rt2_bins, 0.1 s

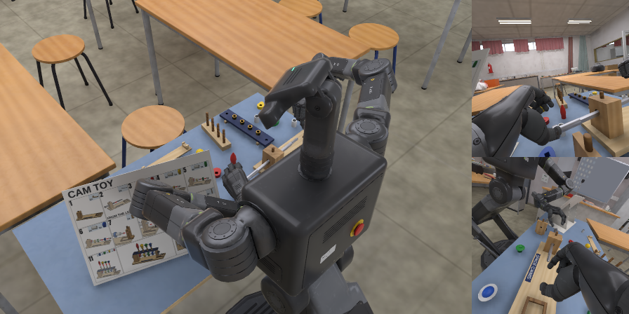R 372 -464 856, -33 19 -93, 6 98 18, 20, tips 15 21 125, 15 67 126, 7 44 74, -10 40 66, -21 39 60. L 356 -131 837, 49 -60 -64, -81 -3 -58, 41, tips 15 -19 125, 21 -75 125, 4 -75 126, -12 -76 122, -27 -78 109. Base. Camera -318 509 1878, 52 -47 -72, -67 -74 0

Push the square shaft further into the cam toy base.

0 128 122 125 126 131 114 223 128 129 128 129 126 128 128 128 128 128 128 128 128 128 128 128 128 128 128 128 128 144 128 128 128 128 128 128 128 128 128 128 128 128 128 128 128 128 128 128
